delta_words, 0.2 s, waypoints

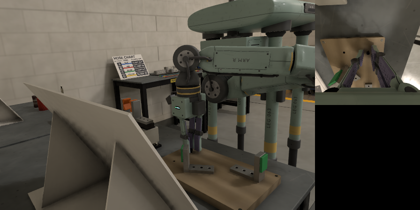R 76 274 599, 0 100 0, 79 0 62, 20. Base. Camera 315, -2 24 97, 100 7 0

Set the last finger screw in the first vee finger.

R right 0 tipaway 0 close 20 B500500500
